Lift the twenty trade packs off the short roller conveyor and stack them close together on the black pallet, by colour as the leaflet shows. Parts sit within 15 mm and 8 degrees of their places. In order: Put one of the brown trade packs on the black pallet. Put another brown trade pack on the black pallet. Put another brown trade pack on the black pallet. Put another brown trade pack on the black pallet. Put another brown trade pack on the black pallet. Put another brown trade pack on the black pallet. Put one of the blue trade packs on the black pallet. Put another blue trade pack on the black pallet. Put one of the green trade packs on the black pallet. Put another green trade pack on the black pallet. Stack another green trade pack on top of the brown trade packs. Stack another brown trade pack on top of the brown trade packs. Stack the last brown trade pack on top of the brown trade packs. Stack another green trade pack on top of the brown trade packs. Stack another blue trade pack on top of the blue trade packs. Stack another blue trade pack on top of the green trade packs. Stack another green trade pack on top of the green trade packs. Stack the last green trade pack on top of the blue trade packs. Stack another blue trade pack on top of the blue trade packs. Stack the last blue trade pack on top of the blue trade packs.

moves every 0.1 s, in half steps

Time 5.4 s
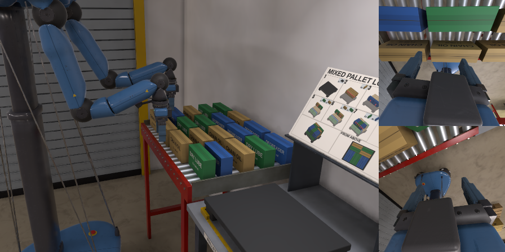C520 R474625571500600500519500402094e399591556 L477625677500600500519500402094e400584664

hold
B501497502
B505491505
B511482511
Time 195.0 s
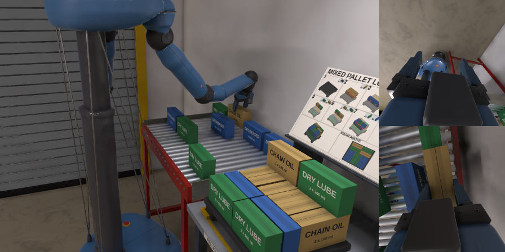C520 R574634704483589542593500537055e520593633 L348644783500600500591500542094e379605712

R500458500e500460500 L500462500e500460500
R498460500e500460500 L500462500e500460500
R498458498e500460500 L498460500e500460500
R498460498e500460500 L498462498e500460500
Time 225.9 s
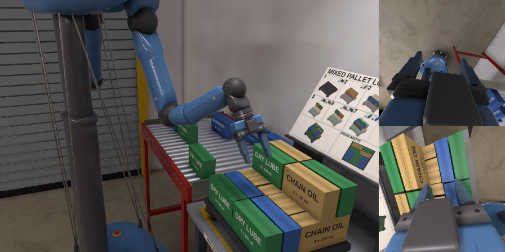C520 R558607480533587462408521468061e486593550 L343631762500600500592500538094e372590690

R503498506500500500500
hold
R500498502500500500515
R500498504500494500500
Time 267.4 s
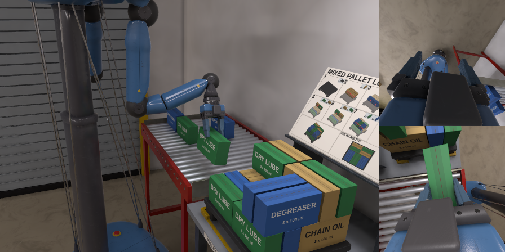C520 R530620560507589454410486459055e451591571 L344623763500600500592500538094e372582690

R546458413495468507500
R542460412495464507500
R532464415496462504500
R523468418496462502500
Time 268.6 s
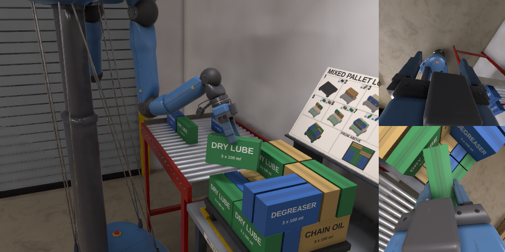C520 R544605510539587469471480407055e464591569 L344623763500600500592500538094e372582690

R513494441498462498500
R517498444498464500500
R518502450500466502500
R519504454500468500500
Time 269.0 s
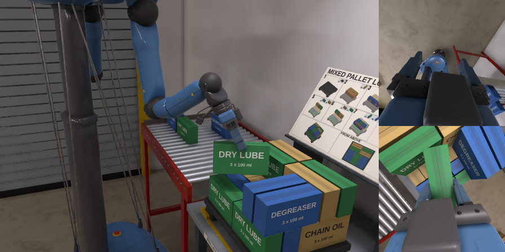C520 R548605497546587482498480402055e471590560 L344623763500600500592500538094e372582690

R519506456498470500500
R519508458498472500500
R518508462498474500500
R518506466498476500500
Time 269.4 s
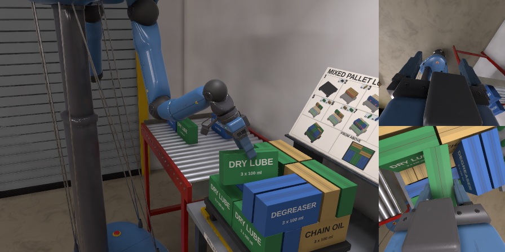C520 R553608488550586492520480404055e477587551 L344623763500600500592500538094e372582690

R516506470500478500500
R515506472500480500500
R519512474500486500500
R521520476498492500500
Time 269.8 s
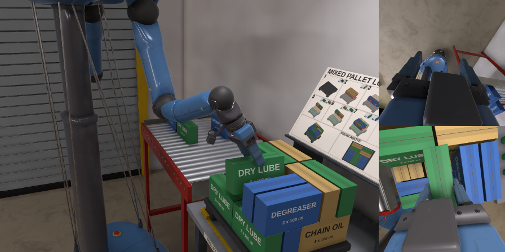C520 R557610482550587500534480408055e482583543 L344623763500600500592500538094e372582690

R518524482498496500500
R514522487
R509522493
R504518496
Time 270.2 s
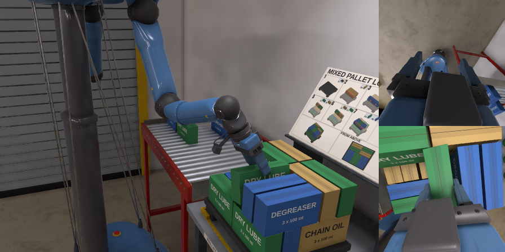C520 R561616478550587500536479409055e484582541 L344623763500600500592500538094e372582690

R502512498
R500508500
R498504500500500500500
hold
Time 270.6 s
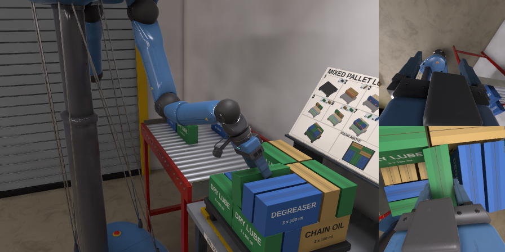C520 R561618478551586500536479409055e484582541 L344623763500600500592500538094e372582690

hold
hold
R500506500500500500514 L500498498
R500506502500500500506
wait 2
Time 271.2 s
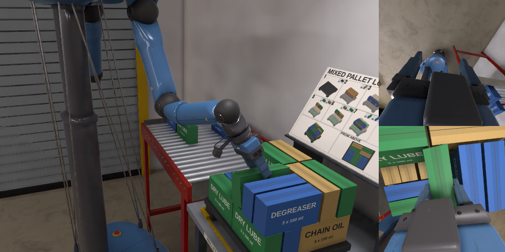C520 R561618478551586500536479409055e484582541 L344623763500600500592500538094e372582690

hold
hold
hold
hold
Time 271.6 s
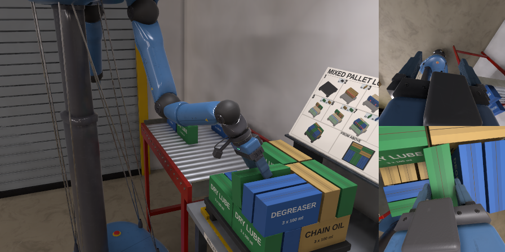C520 R561619478550586500536479409061e484582541 L344623763500600500592500538094e372582690

R500498500
R500492500
R500486500
R500482500
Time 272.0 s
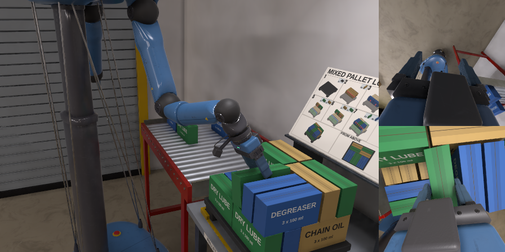C520 R561617478550586500536479409061e484582541 L344623763500600500592500538094e372582690

R500478500
R500474500
R500470500
R500468500
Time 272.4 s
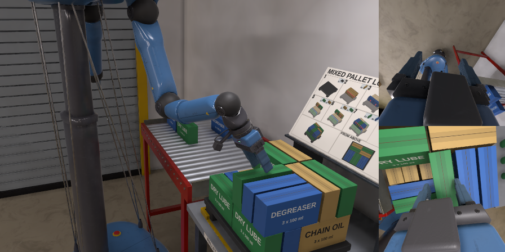C520 R561613478550586500536479409061e484581540 L344623763500600500592500538094e372582690

R498468500
R500472498
R500482498
R500492500
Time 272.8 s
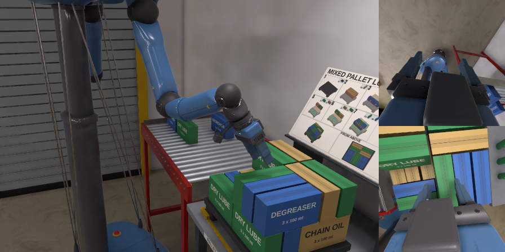C520 R561606478550586500536479409061e485581539 L344623763500600500592500538094e372582690

hold
hold
R500498514500496500515
R498498532500490500500
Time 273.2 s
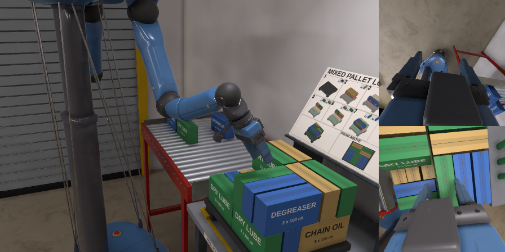C520 R561606479550586501537479409061e485581539 L344623763500600500592500538094e372582690

R496500552502486500500
R494502568502482502500
R496502584502476502500
R495504596504472502500
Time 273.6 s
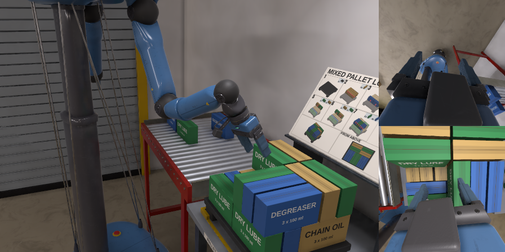C520 R560606494549587508549480415076e483584545 L344623763500600500592500538094e372582690

R494504604504468502500
R493504610502468502500
R491506610502468502500
R489508610504468502500
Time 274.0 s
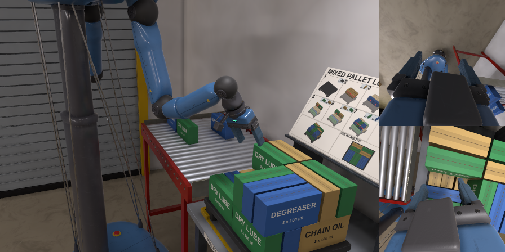C520 R558607518544588521569482429076e478588555 L344623763500600500592500538094e372582690

R490508608504470504500
R488508607504470504500
R486508607504470504500
R484508605502470504500
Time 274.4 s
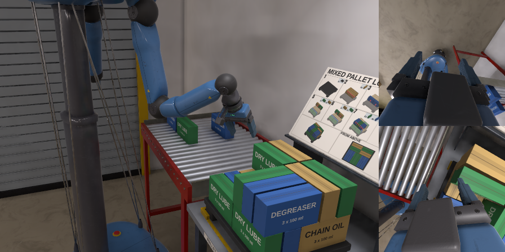C520 R555609542535588531583486447076e474590563 L344623763500600500592500538094e372582690

R482508605502470502500
R480510606504472504500
R478510606504472504500
R476510604504472504500
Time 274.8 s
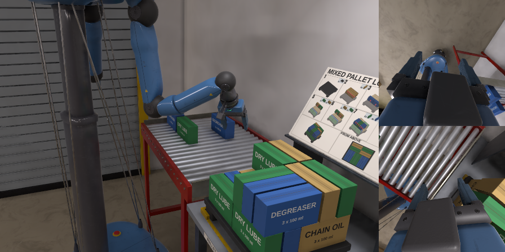C520 R550611565524589539593489466076e468591569 L344623763500600500592500538094e372582690

R476510604504474504500
R476510604501474506500
R474512604501474506500
R472512603502476504500
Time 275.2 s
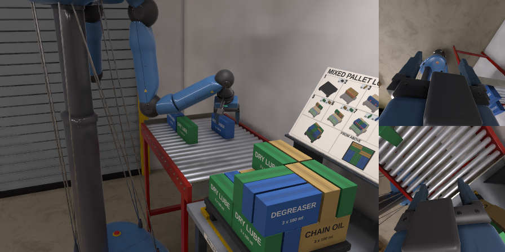C520 R544614588512590543599493486076e463591572 L344623763500600500592500538094e372582690

R471514599502478504500
R467514597501478506500
R465514597500478504500
R465518597500480504500
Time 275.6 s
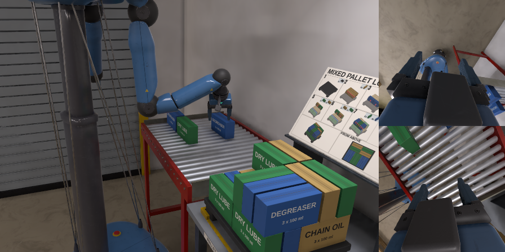C520 R536617610502590543600497503076e461591573 L344623763500600500592500538094e372582690

R461520596500480504500
R459522594500482502500
R455526594498484502500
R453526593498484502500
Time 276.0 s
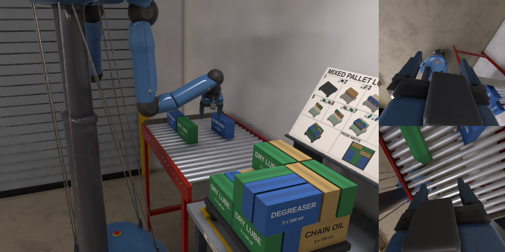C520 R526622631494591541599499517076e461591574 L344623763500600500592500538094e372582690

R454528589498486502500
R452528589498488500500
R450530587496488500500
R448532585496488500500
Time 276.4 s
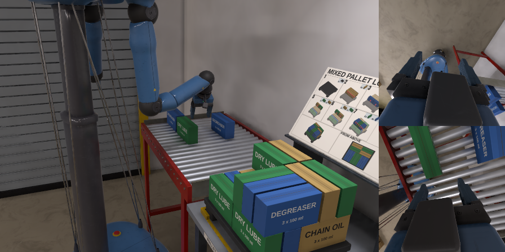C520 R515628650489592537596500527076e463591576 L344623763500600500592500538094e372582690

R451530579498490498500
R454528571498492498500
R458524564498492500500
R463522558498492500500
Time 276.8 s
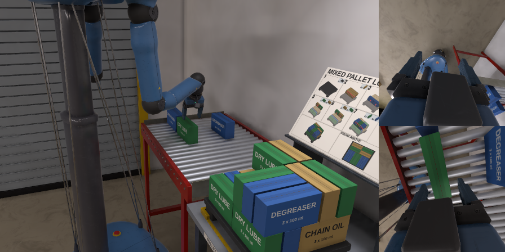C520 R504635666487593534594500535076e466591581 L344623763500600500592500538094e372582690

R472518547498494500500
R478516536498496500500
R488522521
R497532508
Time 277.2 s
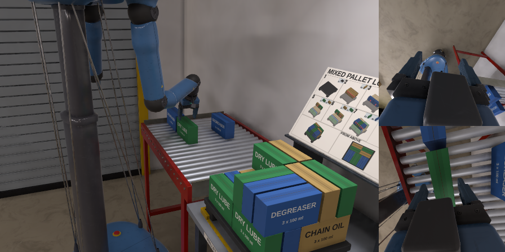C520 R499640674487594532593500538076e467590586 L344623763500600500592500538094e372582690

R500534502
R500530500
R500522498
R500516500
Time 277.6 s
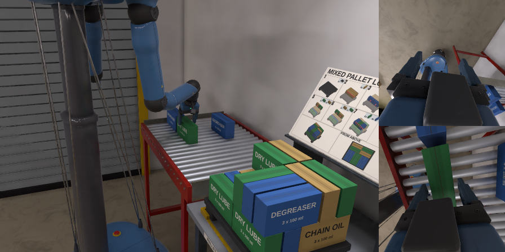C520 R499646674487594532593500538076e467590586 L344623763500600500592500538094e372582690

R500508500
R500502500
hold
R498500500500500500460
R498500500500500500460
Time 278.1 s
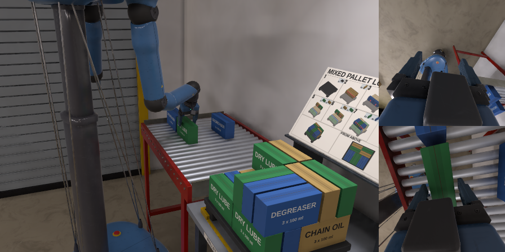C520 R499647674487594532593500538076e467590586 L344623763500600500592500538094e372582690

R500500500500500500460
hold
R500498500500500500460
R500500498500500500460
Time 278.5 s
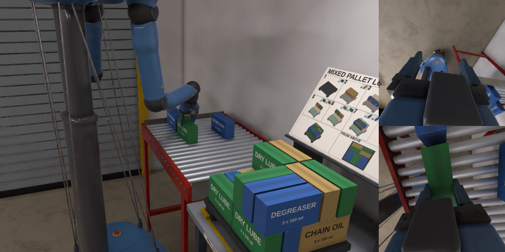C520 R499647674487594532593500538055e467590586 L344623763500600500592500538094e372582690

R500500498500500500490
R500500498500500500490
R500500500500500500490
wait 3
L500500500
hold
hold
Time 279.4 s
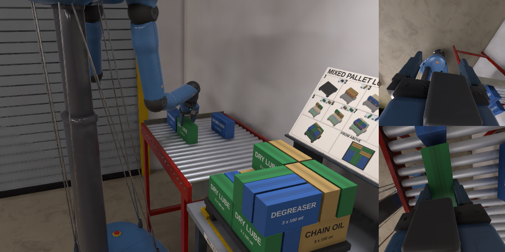C520 R499647674487594532593500538055e467590586 L344623763500600500592500538094e372582690

R500490498
R500480496
R507468493498498498500
R516458486494496497500
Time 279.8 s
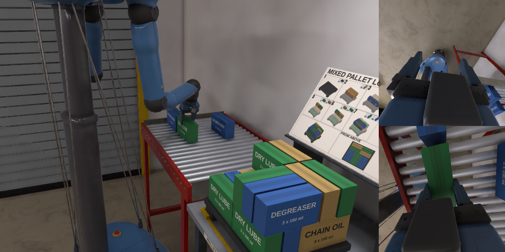C520 R500644673487594531592500538055e467590586 L344623763500600500592500538094e372582690

R525448475490496497500
R534446464486498496500
R544444453486500496500
R549446441488502497500
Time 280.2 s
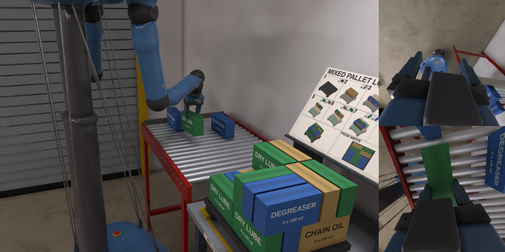C520 R507633666489597522592501540055e469590587 L344623763500600500592500538094e372582690

R550456429493510495500
R552466419497518494500
R552472411499522494500
R551474405501524494500
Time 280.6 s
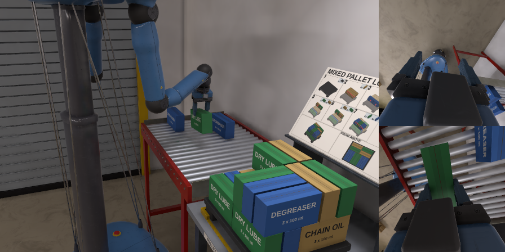C520 R519625649495598520596499529055e468591582 L344623763500600500592500538094e372582690

R551476405501526494500
R549478405501526494500
R547478403501526494500
R543478402501528494500
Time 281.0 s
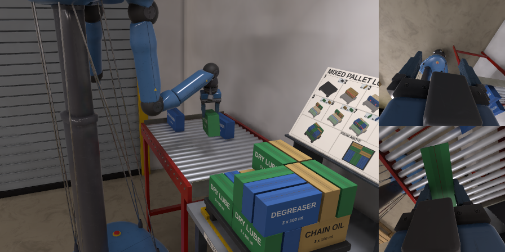C520 R530620628503598522599495510055e464591576 L344623763500600500592500538094e372582690

R540480400501528494500
R538480398499528494500
R534480397498528496500
R532480397498528496500
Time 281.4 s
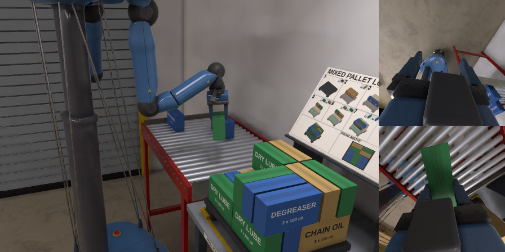C520 R538616606511597521599491489055e461591573 L344623763500600500592500538094e372582690

R526480394499528494500
R518482393501528494500
R510484392500528496500
R502488392498528496500
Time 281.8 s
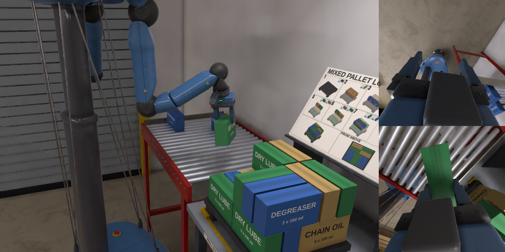C520 R543613583518597518594488468055e460591573 L344623763500600500592500538094e372582690

R494490393498528496500
R488490394500528496500
R482492393500526496500
R480492393500526496500
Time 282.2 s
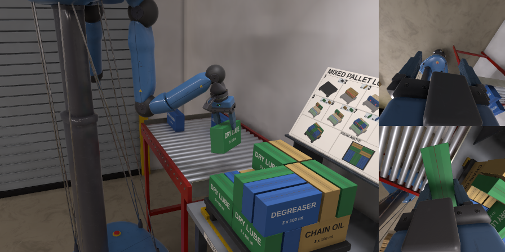C520 R541611559525596515585486450055e459591573 L344623763500600500592500538094e372582690

R480492391500528496500
R484494390500530496500
R488494390500532496500
R492494392500532496500
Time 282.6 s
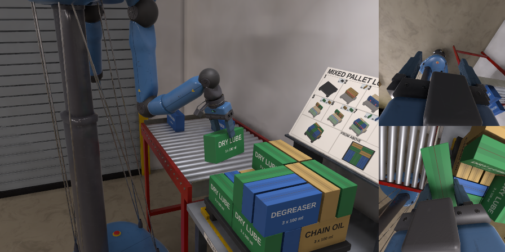C520 R538610536530595510572485432055e462591571 L344623763500600500592500538094e372582690

R502494396501532494500
R511494401499532494500
R518494411499530494500
R523494420497528494500
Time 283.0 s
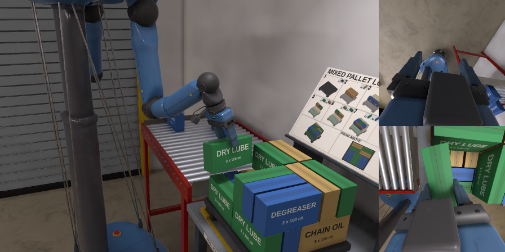C520 R540609514536593503553482417055e469590563 L344623763500600500592500538094e372582690

R529496427497526494500
R530498431499524494500
R533502441498516496500
R536506452498510498500
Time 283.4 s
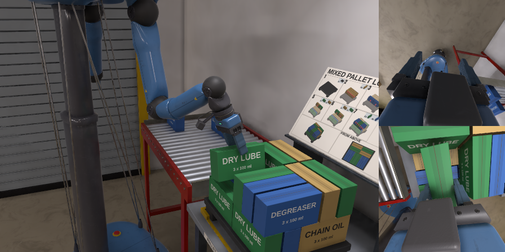C520 R547610500539592496539480410055e475589556 L344623763500600500592500538094e372582690

R534510464
R531514473
R524520481
R516522486
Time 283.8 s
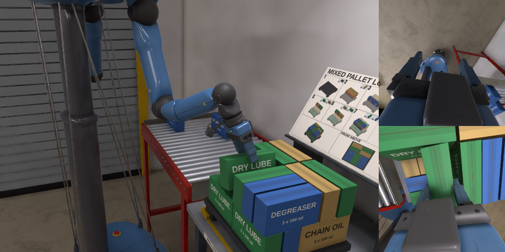C520 R554614493539592495537480409055e479587551 L344623763500600500592500538094e372582690

R509522493
R504518496
R502512496
R500508498
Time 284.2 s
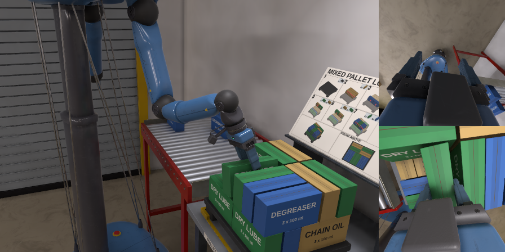C520 R555619492539592495537479409055e480586551 L344623763500600500592500538094e372582690

R500502500
hold
hold
hold
R500504500500500500514
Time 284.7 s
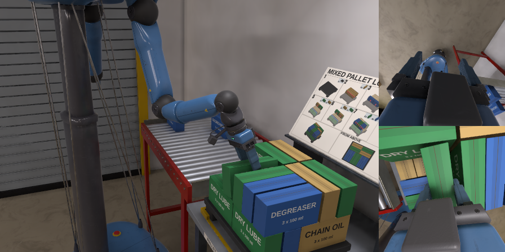C520 R555619492539592495536479409055e480586551 L344623763500600500592500538094e372582690

R500504500500500500506
hold
hold
hold
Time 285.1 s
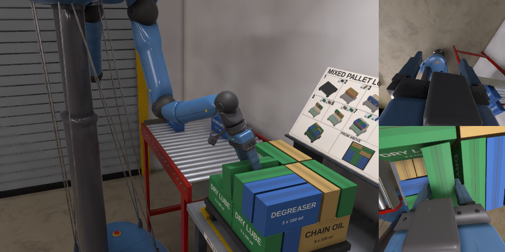C520 R555619492539592495536479409061e480587551 L344623763500600500592500538094e372582690

hold
R500498500
R500492500
R500486500
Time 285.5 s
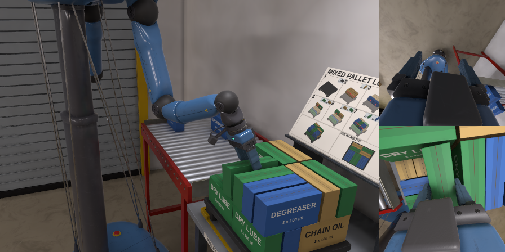C520 R555619492539592495537479409061e480586551 L344623763500600500592500538094e372582690

R500482500
R500478500
R500474500
R500470500
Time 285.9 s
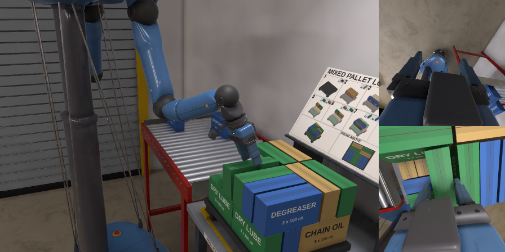C520 R556614492539592495536479409061e480586550 L344623763500600500592500538094e372582690

R498466502
R498468502
R500472500
R500482498
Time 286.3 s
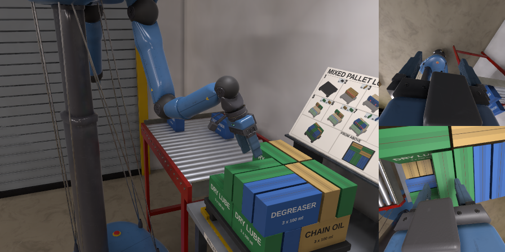C520 R555607492539592495536479409061e482585549 L344623763500600500592500538094e372582690

R500492498
hold
hold
R502500516500496500515
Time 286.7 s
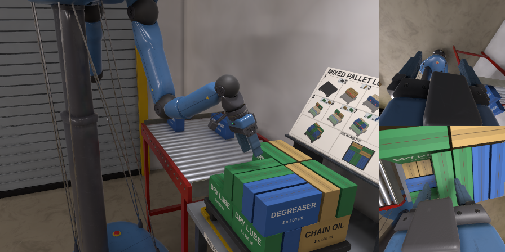C520 R555607492539592495537479409061e482585548 L344623763500600500592500538094e372582690

R502500534500490500500
R502502553502482498500
R502504569502478498500
R502506585504472498500
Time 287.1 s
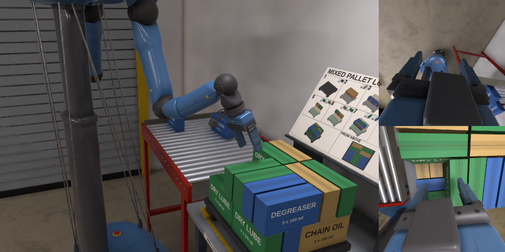C520 R556607505540591502549480415076e480587553 L344623763500600500592500538094e372582690

R503506601504468498500
R502508607504466498500
R501508611504464498500
R501508613506464499500
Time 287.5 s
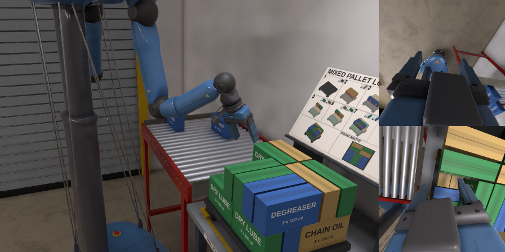C520 R556609529539591515570482431076e475589561 L344623763500600500592500538094e372582690

R501510613506466499500
R499510611504468500500
R500508609504470500500
R502508609504472500500
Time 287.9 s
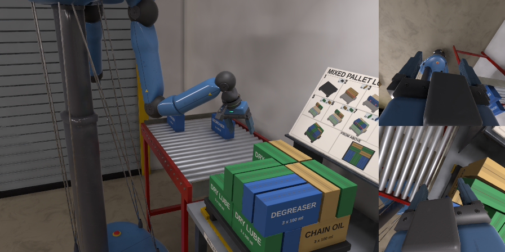C520 R556611554534590526584483449076e470591568 L344623763500600500592500538094e372582690

R500510609504472500500
R500512609504472500500
R500512609504474500500
R500510609504476500500
